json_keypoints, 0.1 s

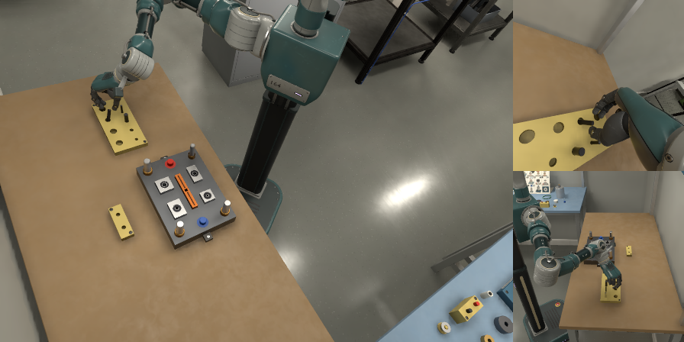R 303 -493 75, 0 0 -100, 21 -98 0, 23, tips 15 28 125, 23 66 126, 6 66 125, -10 41 66, -22 39 60. Base. Camera 934 80 980, -58 -4 -81, -37 91 21
{"arm": {"points": [303.3, -493.3, 195.4, 298.8, -472.0, 75.5, 307.8, -514.1, 75.4], "thumb": [14.8, 27.5, 124.7], "index": [23.4, 65.5, 125.6], "middle": [6.2, 65.6, 125.4], "ring": [-9.9, 40.5, 66.1], "little": [-21.6, 39.3, 59.7]}, "base": [0.0, 0.0, 0.000]}

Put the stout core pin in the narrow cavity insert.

{"arm": {"points": [302.7, -495.0, 182.6, 298.1, -473.5, 62.7, 307.4, -515.6, 62.5], "thumb": [15.0, 27.4, 124.7], "index": [23.4, 65.7, 125.6], "middle": [6.2, 65.4, 125.3], "ring": [-10.0, 40.2, 65.9], "little": [-20.8, 39.3, 59.3]}}
